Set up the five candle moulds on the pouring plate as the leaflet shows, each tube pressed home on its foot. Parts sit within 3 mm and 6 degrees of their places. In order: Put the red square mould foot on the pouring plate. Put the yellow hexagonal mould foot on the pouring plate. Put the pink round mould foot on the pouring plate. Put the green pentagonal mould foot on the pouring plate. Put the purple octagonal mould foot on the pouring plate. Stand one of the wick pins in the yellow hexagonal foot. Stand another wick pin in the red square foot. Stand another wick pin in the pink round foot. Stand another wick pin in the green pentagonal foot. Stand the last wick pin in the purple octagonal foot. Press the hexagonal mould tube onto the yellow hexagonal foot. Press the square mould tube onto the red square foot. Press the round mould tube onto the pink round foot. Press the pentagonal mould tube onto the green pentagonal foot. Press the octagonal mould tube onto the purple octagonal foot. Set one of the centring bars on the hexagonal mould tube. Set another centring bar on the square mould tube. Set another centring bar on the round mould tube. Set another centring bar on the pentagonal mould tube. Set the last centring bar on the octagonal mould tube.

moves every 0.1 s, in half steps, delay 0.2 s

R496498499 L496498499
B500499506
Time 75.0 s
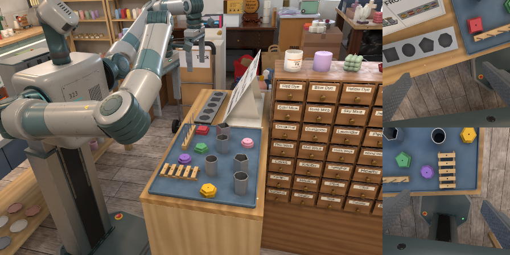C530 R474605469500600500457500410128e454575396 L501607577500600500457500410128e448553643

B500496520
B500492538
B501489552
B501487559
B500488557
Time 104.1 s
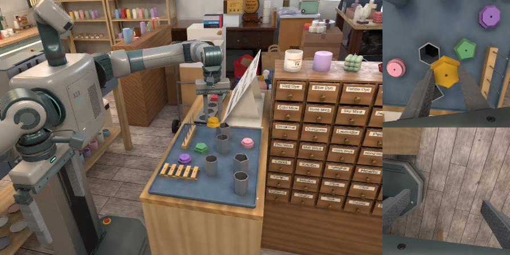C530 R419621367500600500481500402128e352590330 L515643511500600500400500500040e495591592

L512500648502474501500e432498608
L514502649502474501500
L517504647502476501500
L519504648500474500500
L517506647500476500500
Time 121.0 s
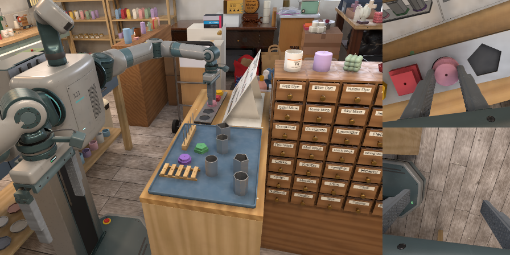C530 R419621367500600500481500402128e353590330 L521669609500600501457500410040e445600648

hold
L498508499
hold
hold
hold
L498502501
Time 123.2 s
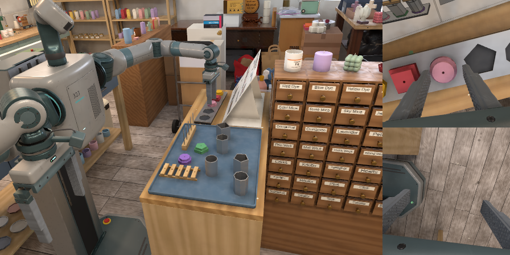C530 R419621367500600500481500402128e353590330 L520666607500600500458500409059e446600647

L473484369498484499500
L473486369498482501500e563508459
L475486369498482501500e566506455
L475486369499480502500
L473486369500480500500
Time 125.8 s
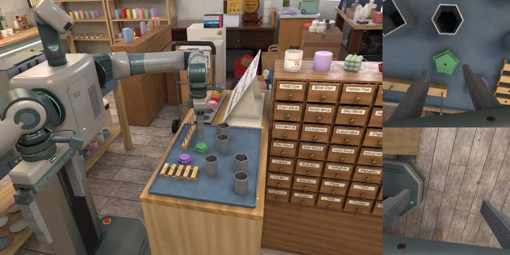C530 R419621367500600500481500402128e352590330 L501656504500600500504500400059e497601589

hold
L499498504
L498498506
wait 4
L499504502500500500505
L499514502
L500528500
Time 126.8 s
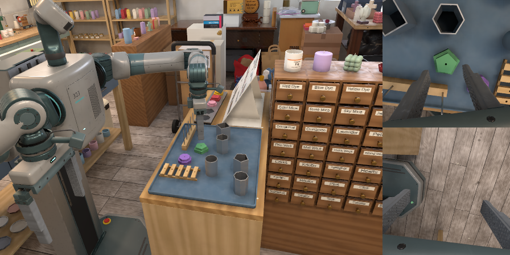C530 R419621367500600500481500402128e352590330 L501656505500600500504500400059e496601589

L498544499502500499500
L498554499
L498558499
L498552501
L498546501
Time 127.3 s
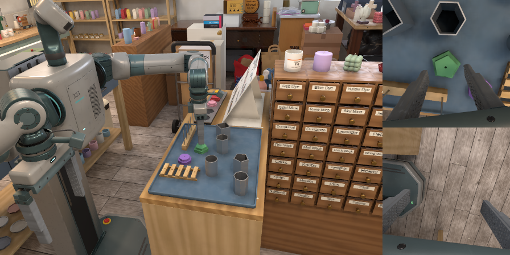C530 R419621367500600500481500402128e352590330 L501662504500600501504501400064e496604588

L499534504
L499522502
L499512502
hold
hold
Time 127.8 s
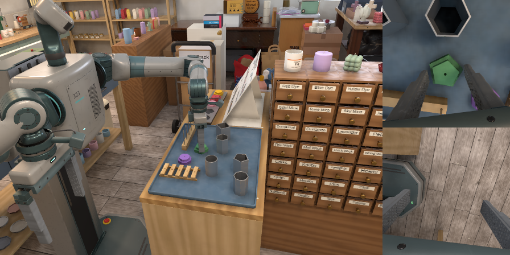C530 R419621367500600500481500402128e352590330 L501671504500600501504501400064e496610588

hold
L497500503498502499460
L497498503498502499460
L497498503500500500460
L498498501500500500490
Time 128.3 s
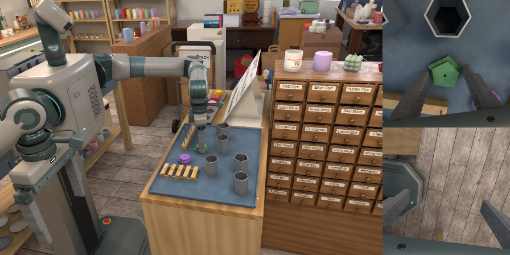C530 R419621367500600500481500402128e352590330 L501672504500600501504501400046e495610589

L499496502500500500490
L499486502500500500490
L500474506
L502458525
L506446549
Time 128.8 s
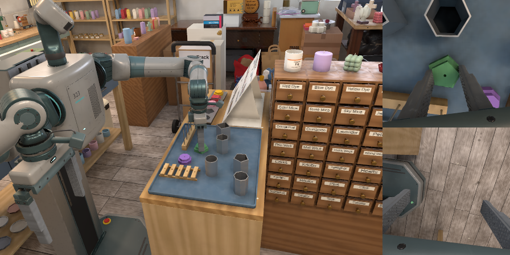C530 R419621367500600500481500402128e352590330 L501671504500600500504500400045e495610589

L510450586
L515460616500502500500
L520476636
L522486644500504500500
L519494646
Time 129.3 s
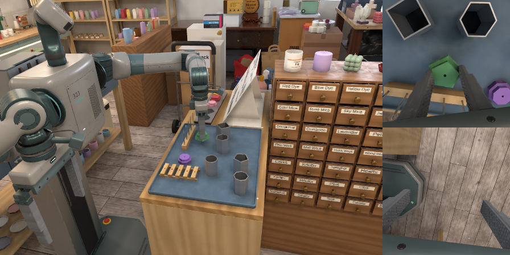C530 R419621367500600500481500402128e352590330 L503663518501600500503500400045e492605599

L517494645
L517494645502502501500e416482604
L521494648502504501500e415480595
L523496647
L524494645500504500500
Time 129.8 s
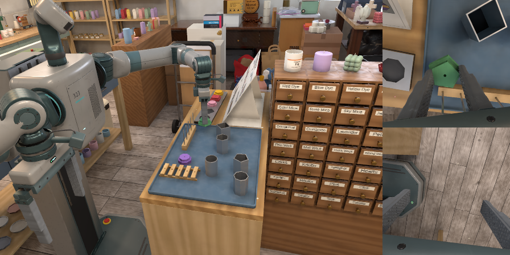C530 R419621367500600500481500402128e352590330 L508661546500600500501500400045e477603623

L520496644
L518496641
L516502635501502498500
L514506620
L510518594
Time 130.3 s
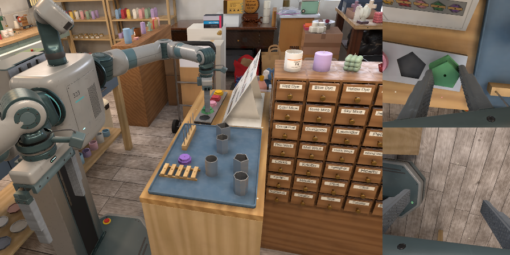C530 R419621367500600500481500402128e352589330 L513661575500600499499499400045e459600639

L505526566
L502528538
L501520519
hold
L497504503
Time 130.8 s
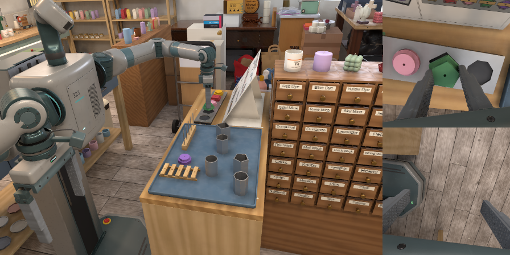C530 R419621367500600500481500402128e352589330 L515665591500600500498500400045e449599645

hold
hold
L498498499
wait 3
L499496498
hold
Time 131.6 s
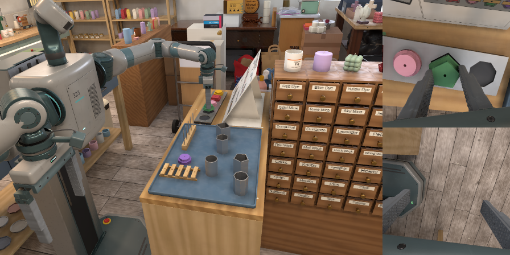C530 R419621367500600500481500402128e352589330 L515666591500600500498500400045e449600646

hold
hold
L498498499
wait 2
L498502499
L498506501
L498510501
L498512501
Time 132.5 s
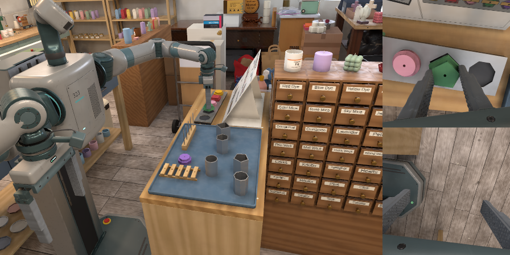C530 R419621367500600500481500402128e352589330 L515666591501600500498500400045e449600645

L498512501
L498510501
L498510501
L498510501
L498508499
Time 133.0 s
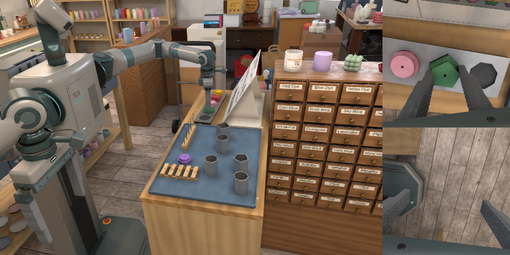C530 R419621367500600500481500402128e352589330 L515669591500600500498500400045e449600645

L498508499
hold
hold
hold
L498502501500502500519
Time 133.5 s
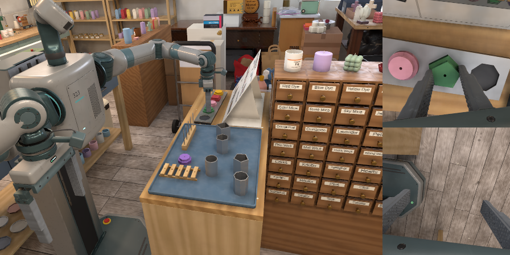C530 R419621367500600500481500402128e352589330 L515671591501600500498500400045e449601645

L498500501
hold
hold
L498490499
L498480499
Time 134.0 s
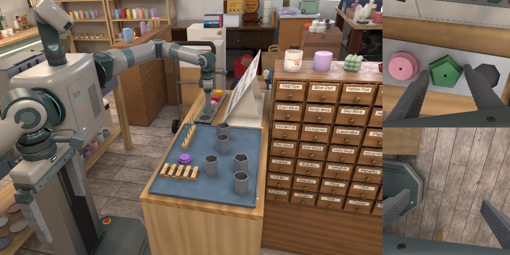C530 R419621367500600500481500402128e352589330 L515671591500600500497500400064e449601645

L497460495500498500500
L494436490
L489418470500496500500
L482410442500492500500
L474416412500486500500
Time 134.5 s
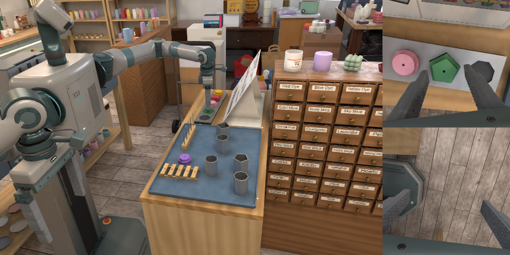C530 R419621367500600500481500402128e352589330 L514664590501600500498500400064e449600645

L465432389500482500500
L458450377499478502500
L456466370499476502500e577494444
L456476368499472502500
L458480369499470502500
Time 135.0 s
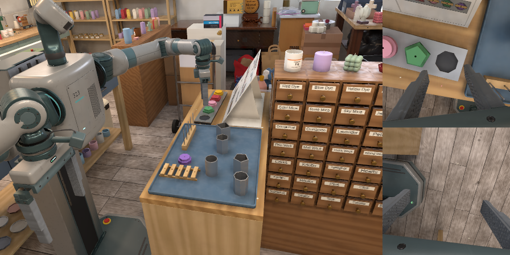C530 R419621367500600500481500402128e352589330 L509650571501600500509500400064e458598640

L459482367499468502500
L459484365498468499500
L458484363498468499500
L460484363498468499500
L460482361498468501500e582470385
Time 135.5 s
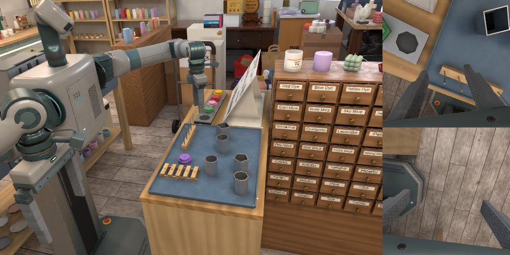C530 R419621367500600500481500402128e353590329 L501647544500600501530501405064e475597625

Re498494499 L460482363499468502500e575454381
L457484365499470502500e570454378
L455488366500470500500
L455496366498472499500
L457508365498474499500
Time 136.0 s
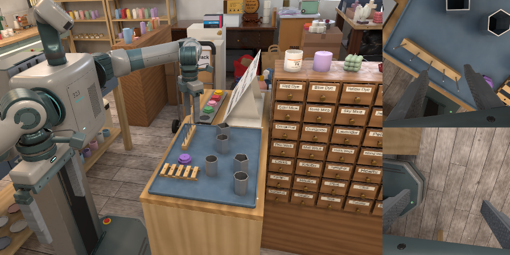C530 R419621367500600500481500402128e352589330 L493644517500600501550501413064e491591602

L461526374498478499500
L469544392498484499500
L475556421498488499500
L482560452
L490552477
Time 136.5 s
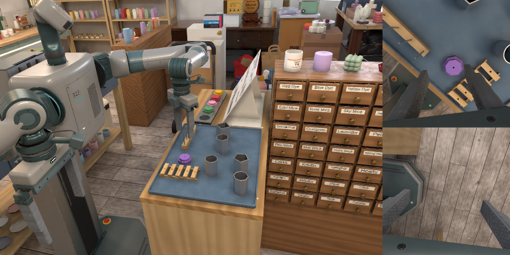C530 R419621366500600500481500402128e352589330 L485648491500600501563501422064e501590575

L494538490
L497522497
hold
hold
hold
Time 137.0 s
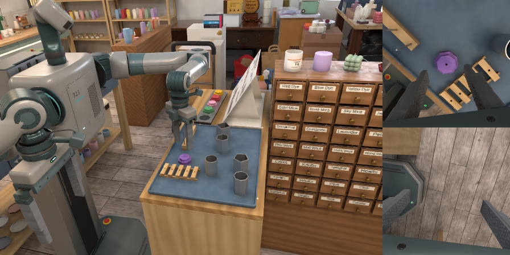C530 R419621367500600500481500402128e352589330 L484656486500600501565500424064e502596569

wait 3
L499500504
L498500506
hold
hold
L499498504
hold
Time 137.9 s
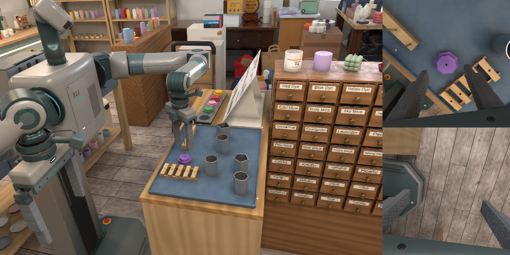C530 R419621367500600500481500402128e352589330 L484657487500600500565500424064e502597569

hold
L499504502500498500495
L499512502
L498526501
L498542501
L499552502498500499500
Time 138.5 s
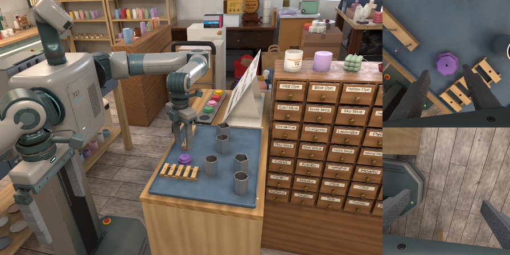C530 R419621367500600500481500402128e352589330 L484658487500600501565500424059e502597569

L499556502
L499550504
L497542503
L497532503
L498522501
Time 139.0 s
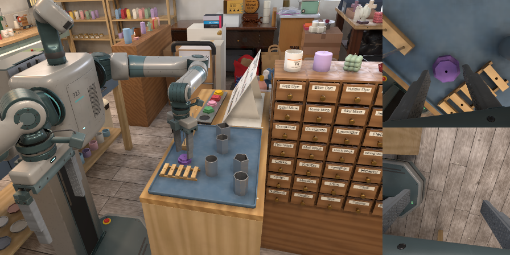C530 R419621367500600500481500402128e352589330 L484668487500600500565500424059e501604570

L499512502
hold
hold
hold
hold
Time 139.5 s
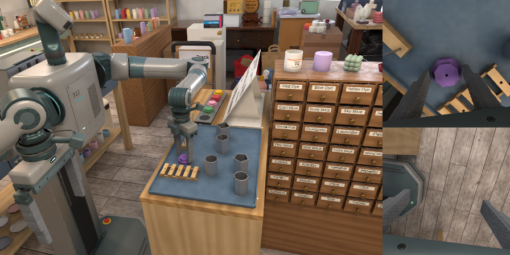C530 R419621367500600500481500402128e352589330 L484672487500600500565500424059e501607570

L498498501500500500460
L498498501500500500460
L498498501500500500460
L498498501500500500490
L499492502500500500490
L499480502500500500490
L501458502
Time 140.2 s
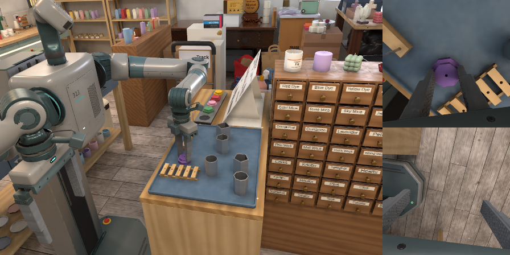C530 R419621367500600500481500402128e352589330 L484672487500600500565500424040e501607570

L503432503
L509408513
L519390528500502500500
L531386554
L542396577500506500500
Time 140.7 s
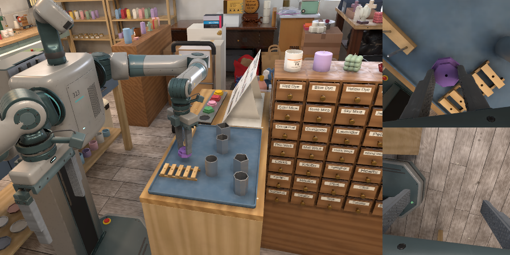C530 R419621367500600500481500402128e352589330 L485661487500600500565500424040e501602570

L550420600500506500500
L555446612500510500500
L556472623500510500500
L553492626502512501500
L548510631502512501500
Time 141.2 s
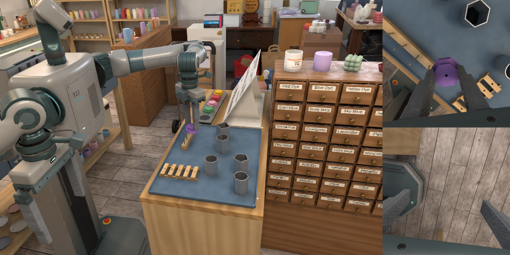C530 R419621367500600500481500402128e352589330 L494644504500600499562500421040e498591586

L543524634500514500500e439514614
L538532638500514500500
L531538641500514500500
L525538639501512498500
L521538638502512499500
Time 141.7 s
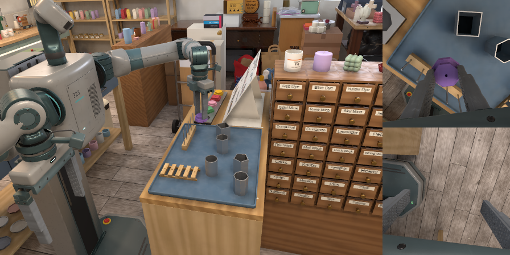C530 R419621367500600500481500402128e352589330 L504647530499600499554500416040e487593610

L517538637502512499500
L514540636502510501500
L509542631500510500500
L506544619e420504568
L501546598501506498500
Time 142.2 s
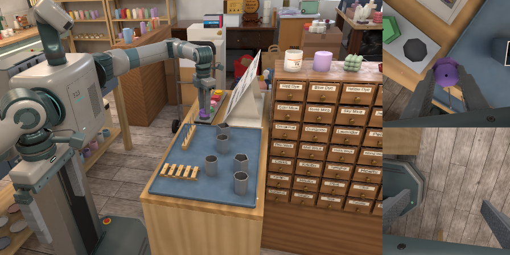C530 R419621367500600500481500402128e352589330 L508655557499600500547500412040e470597630

L498548570
L496542545
L496532524
L497518510
L497508503
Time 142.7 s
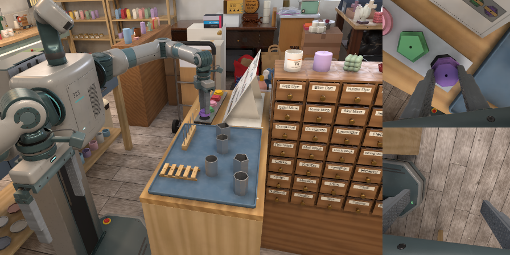C530 R419621367500600500481500402128e352589330 L509665573500600500544500410040e457598640

hold
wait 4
L498498499
L499498498
hold
hold
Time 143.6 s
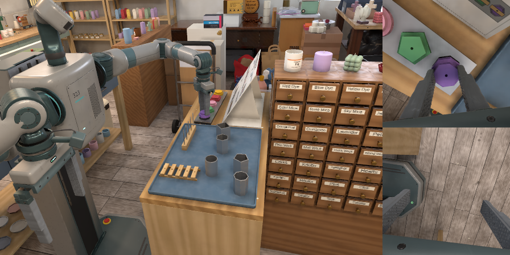C530 R419621367500600500481500402128e352589330 L509667574500600500544500410040e456599641

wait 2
L498500501
L498504501500502500500
L496508501
L496508501
L498508501
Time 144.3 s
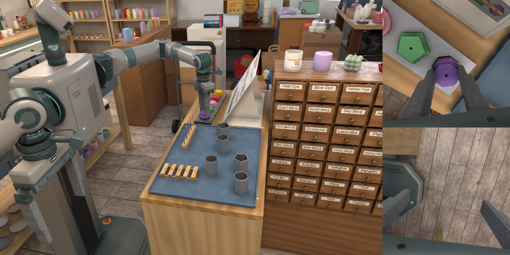C530 R419621367500600500481500402128e352589330 L509667574500600500544500410040e457599641

L498508501
L498510501
L498510499
L498508499
L500508500
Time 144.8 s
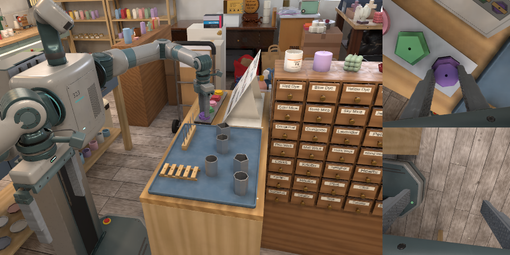C530 R419621367500600500481500402128e352589330 L508669574500600500543500410040e456600641

hold
hold
hold
L498500501500500500519
L498498499
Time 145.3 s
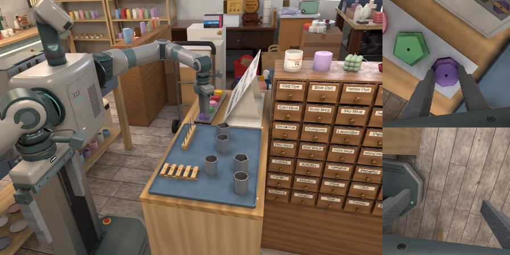C530 R419621367500600500481500402128e352589330 L508670574500600500543500410040e456600641

L498488499
L497474495
L488456482500506500500
L478440465500512500500
L465428443500522500500
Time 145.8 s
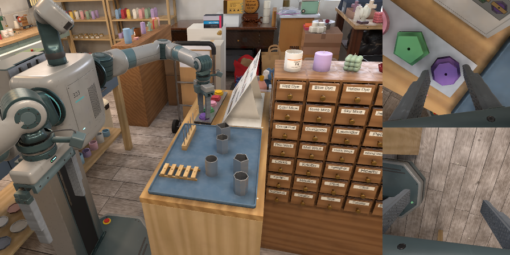C530 R419621367500600500481500402128e352589330 L508669573500600500543500410059e457600641

L457420429500528500500
L453414419500536500500e546470467
Re502496501 L449414418500538500500
L453420421499536502500
L456432430499532502500
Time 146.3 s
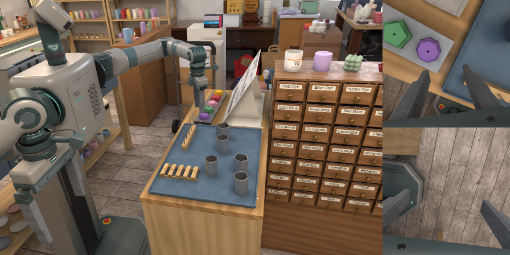C530 R419621367500600500481500402128e352589330 L501654561500600500527500404059e462597637

L465458443499524502500e541478463
L474486458499516502500
L481506476
L489512489
hold
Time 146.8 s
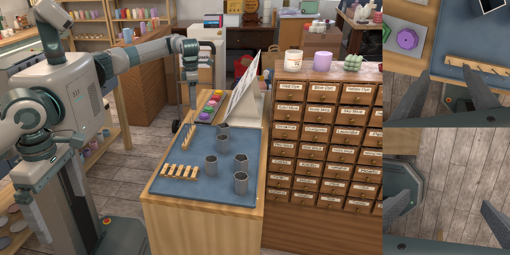C530 R419621367500600500481500402128e352588330 L494644548500600500509500400059e471592629

hold
hold
L499500502
hold
hold
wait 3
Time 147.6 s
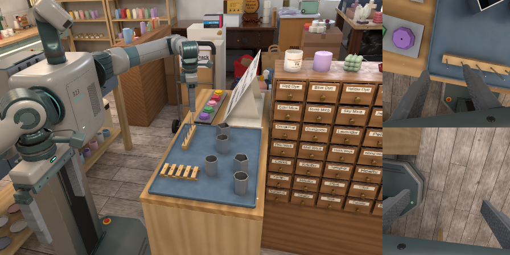C530 R419621367500600500481500402128e352588330 L494646548499600500508500400059e472592628

hold
L498506501501500498461
L498516501
L498532501499502498500
L498546501
L498552501
L498548501
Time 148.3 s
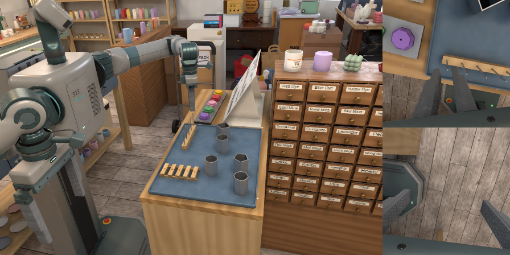C530 R419621367500600500481500402128e352588330 L494648547500600500508500400020e472593628

L498538501
L498524501
L498514501
hold
hold
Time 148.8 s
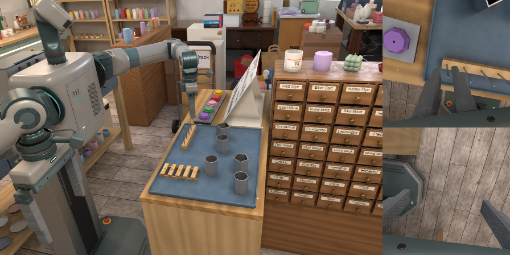C530 R419621367500600500481500402128e352588330 L494657548500600500508500400020e471598629

hold
hold
L500500500500500500480
hold
hold
hold
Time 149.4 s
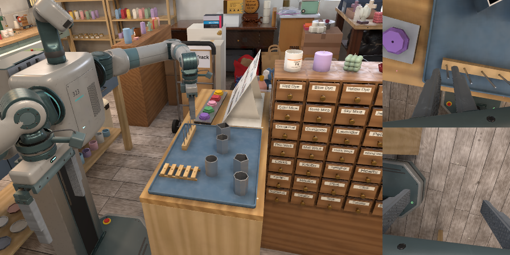C530 R419621367500600500481500402128e352588330 L494658548500600500508499400015e470598629

L499492502
L499480502
L498458501
L498430499
L505422520
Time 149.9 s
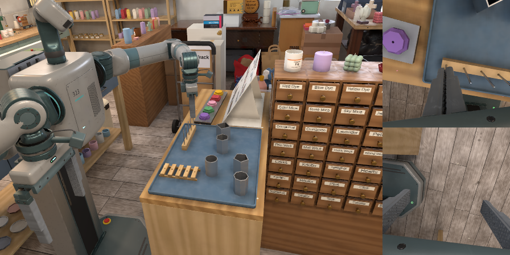C530 R419621367500600500481500402128e352588330 L494656547500600499508499400002e471598629

L520434557500502500500
L534456596500506500500
L546476622500508500500
L549490633500508500500
L550496638502510499500
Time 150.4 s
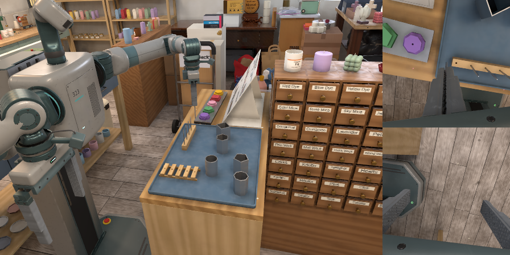C530 R419621367500600500481500402128e352588330 L497644556500600499506499400002e467593633

L550496638502510499500
L549496635502512499500
L549498635502510499500
L550500638501512498500
L550500638501512498500
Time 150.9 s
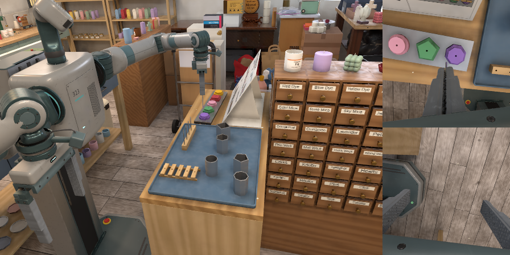C530 R419621367500600500481500402128e352588330 L508643583500600499499499400002e452593644

L550498638501512498500
L551498636502512499500
L549498633502512499500
L549498633503510497500
Re502502499 L551496634503510497500e505494497
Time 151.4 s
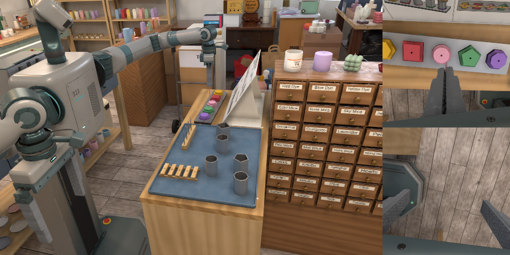C530 R419621367500600500481500402128e352588330 L519644610500600498490498400002e444593648

L549496629503508497500e514494493
L547496618502508499500e522496487
L541498602502506499500e526498486
L534500582502506499500e526498486
L525502561
